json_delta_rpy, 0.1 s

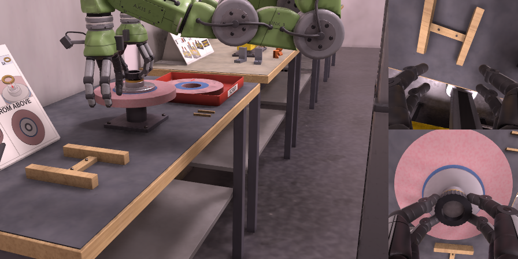R 622 2 160, 0 0 -100, -99 -15 0, 41, tips 19 -28 146, 18 29 146, -18 29 146, -18 -28 146. L 514 327 180, 0 0 -100, 29 -96 0, 80, tips 18 48 147, 18 -48 147, -18 -48 147, -18 48 147. Base. Camera -48 1185 439, 35 -88 -33, -93 -37 -2

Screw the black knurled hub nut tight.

{"right": {"position": {"x": -0.4, "y": 0.5, "z": 0.0}, "rotation": {"roll": 0.0, "pitch": 0.0, "yaw": -9.1}, "grip": 0.20}}
